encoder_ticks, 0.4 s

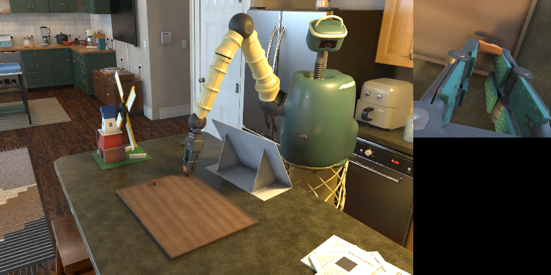R joints 148 6 -22 126 29 -12 -23, 593 -443 53, 18 -9 -98, -44 -90 0, 21. Torso joints 653. Base. Camera 1878 414 797, -80 -48 -36, -51 86 0
3731,2122,1793,3482,2373,1917,1786,21,653,0,0,2048

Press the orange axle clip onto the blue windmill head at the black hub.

3745,2109,1785,3483,2370,1898,1790,0,653,0,0,2048
